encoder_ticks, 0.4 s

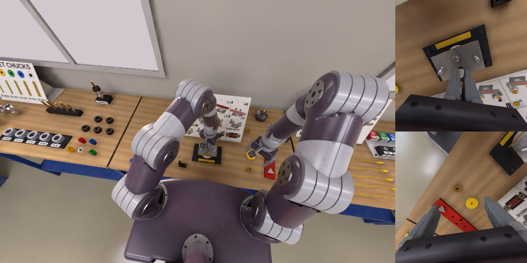R joints 11 19 21 126 0 13 29, 334 -241 181, 0 0 -100, 64 77 0, 94. L joints -28 45 19 96 0 20 -2, 411 4 99, 0 0 -100, 50 87 0, 10. Torso joints 841. Base. Head 8 57. Camera 12 9 853, 53 8 -84, 14 -99 0
2170,2267,2292,3487,2044,2191,2383,94,1731,2560,2261,3144,2045,2275,2028,10,841,0,0,2048,2143,2699

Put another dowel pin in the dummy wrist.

2170,2267,2292,3487,2044,2190,2383,94,1732,2560,2263,3145,2044,2271,2028,0,841,0,0,2048,2143,2699
